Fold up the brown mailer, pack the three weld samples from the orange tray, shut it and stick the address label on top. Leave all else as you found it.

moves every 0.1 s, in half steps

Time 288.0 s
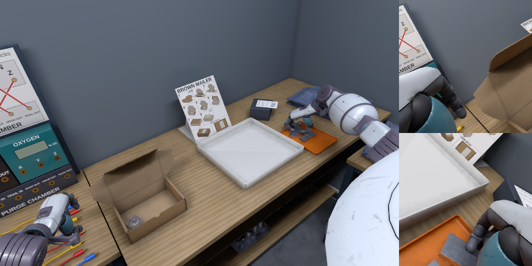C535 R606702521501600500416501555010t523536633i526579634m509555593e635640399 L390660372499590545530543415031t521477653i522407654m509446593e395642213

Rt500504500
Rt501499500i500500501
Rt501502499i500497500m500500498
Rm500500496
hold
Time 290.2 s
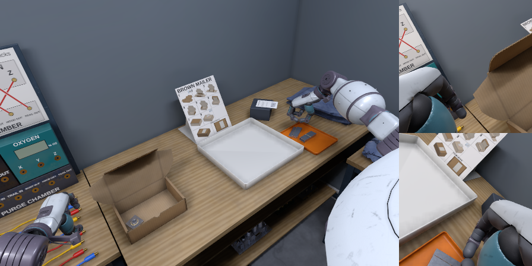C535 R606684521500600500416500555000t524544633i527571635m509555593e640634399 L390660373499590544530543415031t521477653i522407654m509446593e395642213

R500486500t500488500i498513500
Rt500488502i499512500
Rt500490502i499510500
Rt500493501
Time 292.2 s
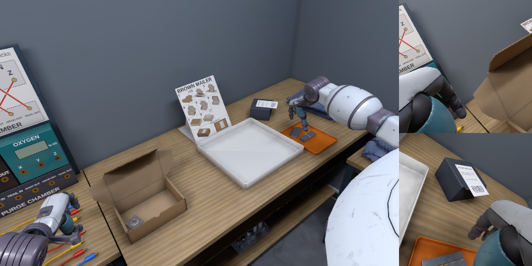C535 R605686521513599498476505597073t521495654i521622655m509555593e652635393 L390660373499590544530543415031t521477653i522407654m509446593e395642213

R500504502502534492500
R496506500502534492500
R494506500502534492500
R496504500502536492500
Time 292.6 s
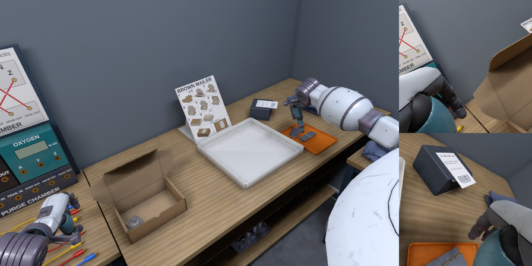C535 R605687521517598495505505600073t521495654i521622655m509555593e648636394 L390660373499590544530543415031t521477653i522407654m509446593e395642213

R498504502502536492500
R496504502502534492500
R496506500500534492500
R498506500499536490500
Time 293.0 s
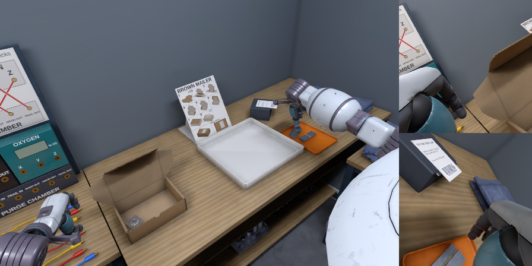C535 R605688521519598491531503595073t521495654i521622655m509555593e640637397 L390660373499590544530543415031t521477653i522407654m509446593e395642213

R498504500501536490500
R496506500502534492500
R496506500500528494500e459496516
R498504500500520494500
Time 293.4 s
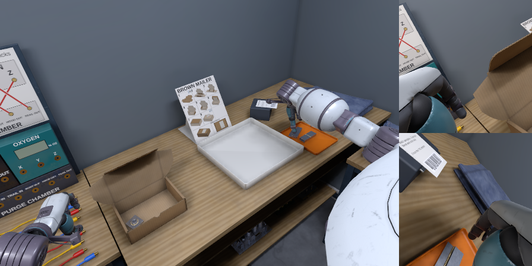C535 R604688521521597487552501586073t521495654i521622655m509555593e631638401 L390660373499590544530543415031t521477653i522407654m509446593e395642213

R500502500500512496500
hold
hold
R500500498
hold
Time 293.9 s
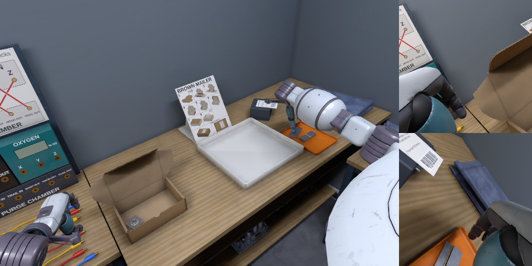C535 R604688521521597486555500584073t521495654i521622655m509555593e629637402 L390660373499590544530543415031t521477653i522407654m509446593e395642213

R498508500i500498500
R498520500t500506501i500494501m500500499
R498534498t500499500i500501500m499500500
R498542498500502500500t500501499i500500499
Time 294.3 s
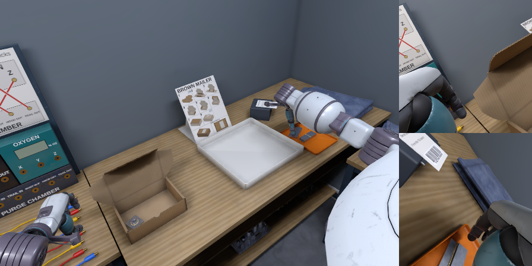C535 R604692521522597486555500584068t521498654i521618655m509555593e628639401 L390660373499590544530543415031t521477653i522407654m509446593e395642213

R498538500t500508501i500491501m500500498
R498528500t501521502i501477502m500499496
R500516500t500499500i500502500m500500501
R500510498t500493498m500500502
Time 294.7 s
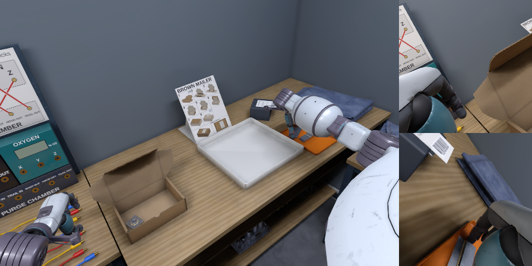C535 R604698521521597486555500583058t521504655i521611656m508554590e627641401 L390660373499590544530543415031t521477653i522407654m509446593e395642213

R502510498t500491498i500510498
Rt500497499i500502499
Rt501505501i501494501m500500498
Rt501507501i501491501m500499496
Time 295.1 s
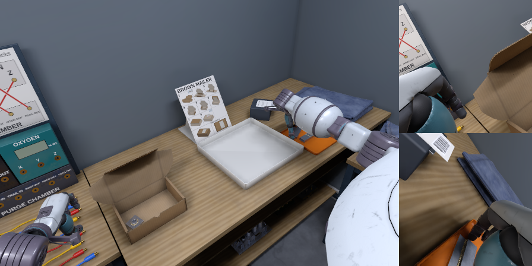C535 R604699521521597486555500583067t521498653i521618655m508555592e627641401 L390660373499590544530543415031t521477653i522407654m509446593e395642213

hold
Rt501512501i501487501m500500496
Rt501521501i502479501m500500496
R500506502t501523500i502477500m500500496
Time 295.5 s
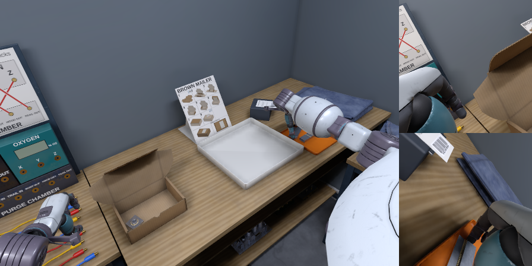C535 R604698521521597486555500583057t521505654i521611655m508554587e627641401 L390660372499590545530543415031t521477653i522407654m509446593e395642213

Rt502522499i502478499m500500496
R500506500m500500496
Rt502522499i502478499m500500496
Rm500500497
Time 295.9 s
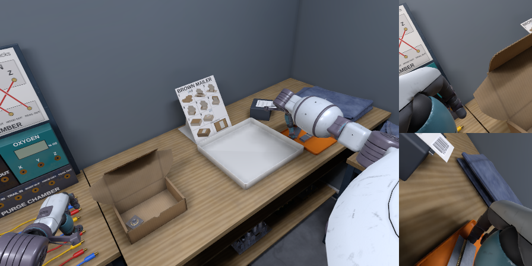C535 R604698521521597486555500583056t520506654i521610655m508554581e627641401 L390660372499590545530543415031t521477653i522407654m509446593e395642213

Rm500501497
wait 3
R500502500
R500496500
R500488502
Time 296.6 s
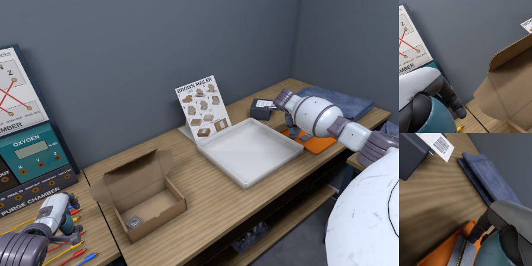C535 R604698521521597486555500583056t521506654i521610655m508555579e627641401 L390660373499590544530543415031t521477653i522407654m509446593e395642213

R500476502
R500460500
R500448498
R500438500
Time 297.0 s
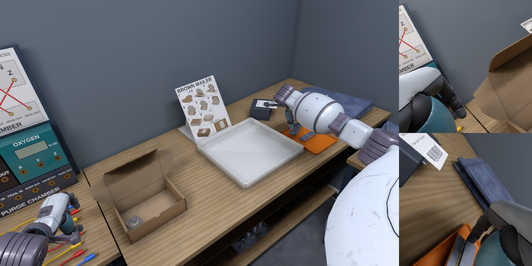C535 R604693521521597486555500583056t521506654i521610655m508555579e628639401 L390660373499590544530543415031t521477653i522407654m509446593e395642213

R500432500e506470508
R498432502e504470508
R500440500e502476506
R498456500e500484504
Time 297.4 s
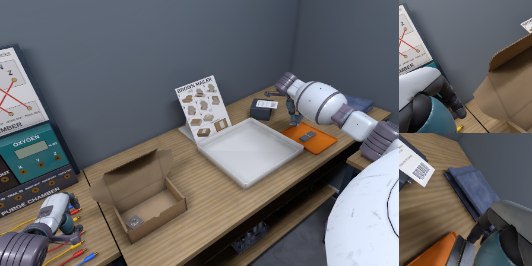C535 R604678521521597486555500583056t522506654i521610655m508555579e629634403 L390660373499590544530543415031t521477653i522407654m509446593e395642213

R500472500
R500488500
hold
hold
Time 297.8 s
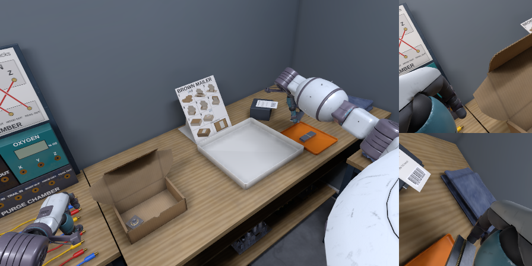C535 R604675521521597486555500583056t522506654i521610655m508555579e629632403 L390660373499590544530543415031t521477653i522407654m509446593e395642213

hold
hold
R500498498
hold
R500498498
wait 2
R483496487500492500500
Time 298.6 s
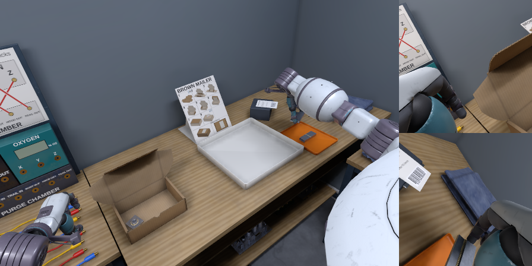C535 R604675521521597486555500583056t522506654i521610655m508555579e630632403 L390660373499590544530543415031t521477653i522407654m509446593e395642213

R464496474500482500500
R446496461500472500500
R433496454500466500500
R427496448500462500500e541504482
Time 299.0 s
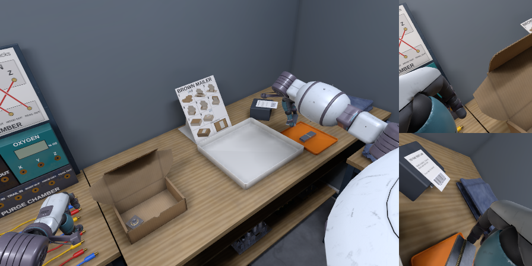C535 R594675514524597491539499592056t522506654i521610655m508555579e637635400 L390660373499590544530543415031t521477653i522407654m509446593e395642213

R425496446498462500500e535500484
R427496446498462502500t499522499i502477500m500501500e529498488
R425498448498462502500
R427496448498462502500
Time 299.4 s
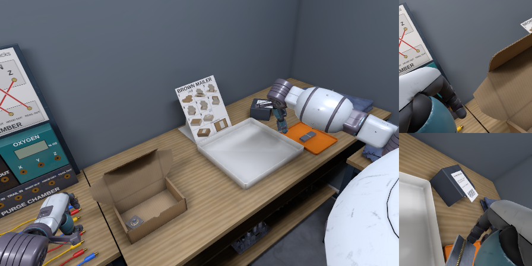C535 R578674502527596498512499599057t521506654i522610655m508556579e643635397 L390660373499590544530543415031t521477653i522407654m509446593e395642213

R425496448498462502500
R427496446498464500500
R427496448498464500500
R427498448498462502500e508500496
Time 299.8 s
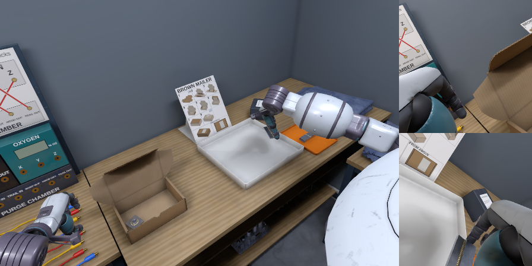C535 R565674493527596504489499599057t520506654i522610655m508556579e646637395 L390660373499590544530543415031t521477653i522407654m509446593e395642213

R427498448498462502500e506498498
R427496448498462502500e502500500
R425496446498462502500t502523499e498504500
R425496448500462502500e496504500
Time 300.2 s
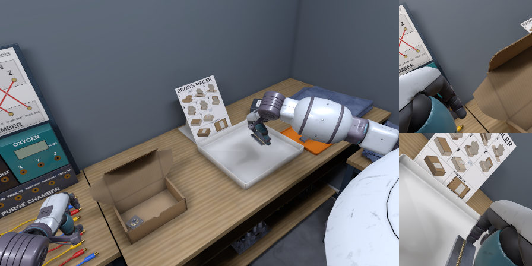C535 R548674480525596512459499591057t520506654i522610655m508556579e646637395 L390660373499590544530543415031t521477653i522407654m509446593e395642213

R425496448500462500500
R427498448498462500500
R427496448498462502500
R429496448498462502500
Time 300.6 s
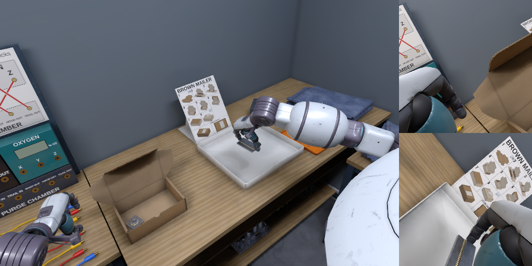C535 R533674469521596518435499576057t521506654i522610655m508556579e644639396 L390660373499590544530543415031t521477653i522407654m509446593e395642213

R429496448498462500500
R427496448498462500500e476504509
R427496448500464502500e476502509
R427496448500462502500
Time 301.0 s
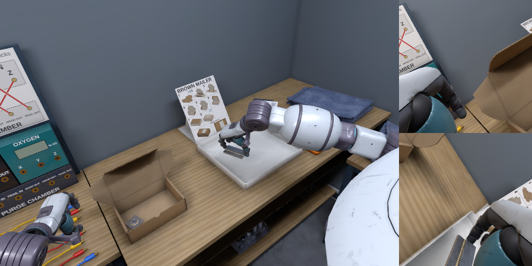C535 R517673459515596523417500556056t521506654i522610655m508556579e639640397 L390660373499590544530543415031t521477653i522407654m509446593e395642213

R429500448498462500500
R431498450498462500500
R429496448498462500500
R429496450498462502500
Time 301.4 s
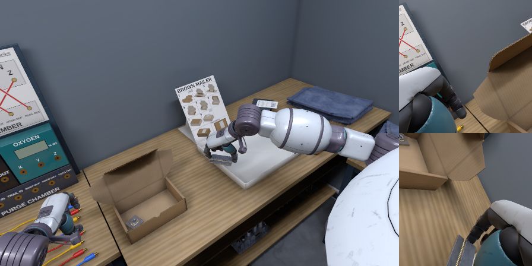C535 R502673447509596526405500530057t521506654i522610655m508556579e631642399 L390660373499590544530543415031t521477653i522407654m509446593e395642213

R427496448500464502500e457506512
R421500448500464500500e447506515
R413498447500464500500e437510514
R409498445500464502500e429512512
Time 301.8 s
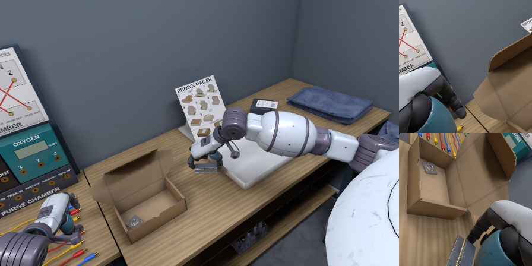C535 R486673436501596528400500504057t521506654i522610655m508556579e620644402 L390660373499590544530543415031t521477653i522407654m509446593e395642213

R407500445502464502500e426510510
R407502445502464500500e422510510
R407498445502466502500e418508509
R407502447502468502500
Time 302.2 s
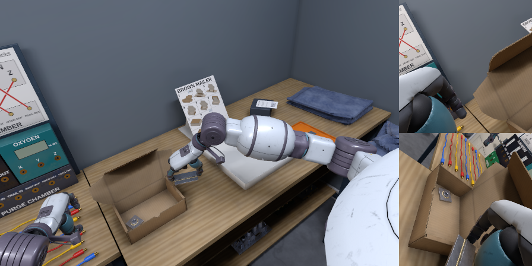C535 R466674425494595529402500478056t521506654i522610655m508556579e603646404 L390660373499590544530542415031t521477653i522407654m509446593e395642213

R403502455502470502500
R400506464500476500500
R400514470500482500500
R407528483500488502500
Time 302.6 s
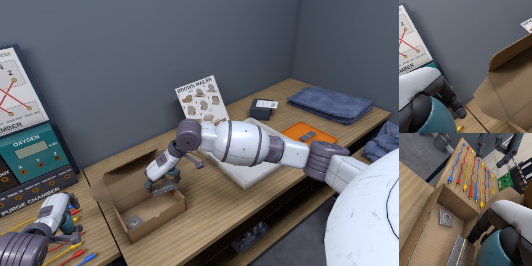C535 R445676416489595528408501461056t521506654i522610655m508556579e583648403 L390660373499590544530543415031t521477653i522407654m509446593e395642213

R420546497500492502500
R446562507e453518485
R475570511
R493566510
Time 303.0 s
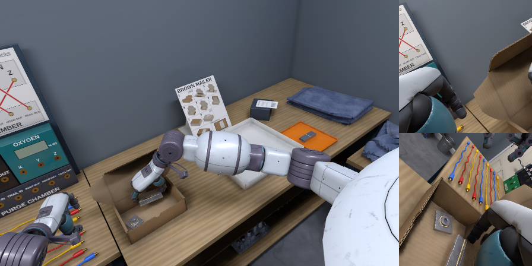C535 R432688417487595528409500458056t521506654i522610655m508556579e571651400 L389660373499590544530543415031t521477653i522407654m509446593e395642213

R500556506
R502540502
R502528500
R500516500
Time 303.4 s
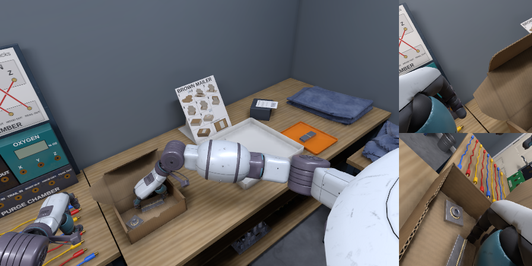C535 R432696418487595528409500458056t521506654i522610655m508556579e572656398 L390660373499590544530543415031t521477653i522407654m509446593e395642213

R502512500
hold
hold
R500504500
hold
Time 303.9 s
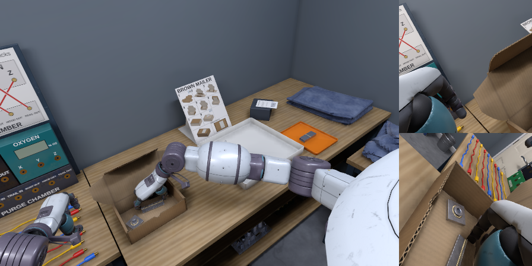C535 R432698417486595528409499458056t521506654i521610655m508556579e572657397 L390660373499590544530543415031t521477653i522407654m509446593e395642213

R500498500500500500500
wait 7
Rt501521499i502478499
R500502500t500510500i500490500
R500504500500500498500t499500500i500500501
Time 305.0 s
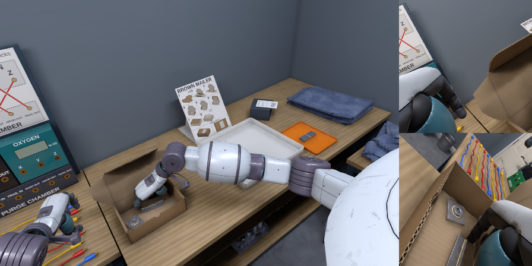C535 R432698418486595528409499458057t521505654i522610655m508556579e572657397 L390660373499590544530543415031t521477653i522407654m509446593e395642213

Rt500500501i500501500
Rt500499500i500501500
hold
Rt500499500i500501500
Rt501495500i501505500m500500501
Rt501493500i501508500m500499506
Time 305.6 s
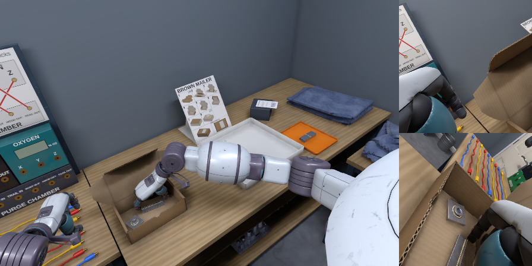C535 R432698417486595528409499458061t521503654i521613655m508556579e572657397 L390660373499590544530543415031t521477653i522407654m509446593e395642213

Rt500495500i501508500m500500507
Ri501506499m500500507
Ri500501500m500499509
R500498500t500504501i500495501m500499506
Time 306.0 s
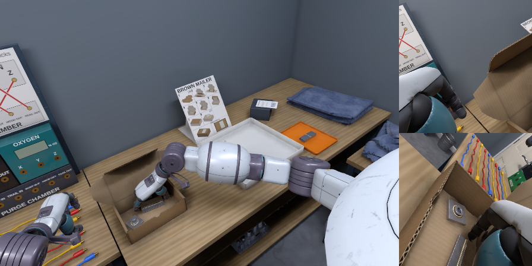C535 R432698417487595528409500458071t521497654i522622655m508555588e572657397 L390660373499590544530543415031t521477653i522407654m509446593e395642213

R500490500t500514501i500485502m500499501
R500478500t501522501i501477502m500500496
R502454498t501523500i501478501
R506428494t501514500i501486500m500500496
